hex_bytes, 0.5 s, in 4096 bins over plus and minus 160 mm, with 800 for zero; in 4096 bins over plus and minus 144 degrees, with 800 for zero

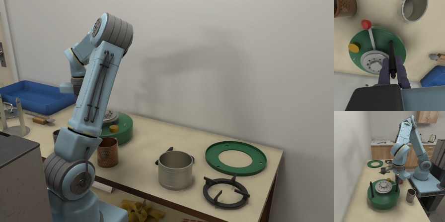R -324 497 1165, 0 100 0, -100 0 4, 12. Camera 668, 0 41 91, 100 -1 0

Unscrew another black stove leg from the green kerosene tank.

7F67D080C8008017D9A1D
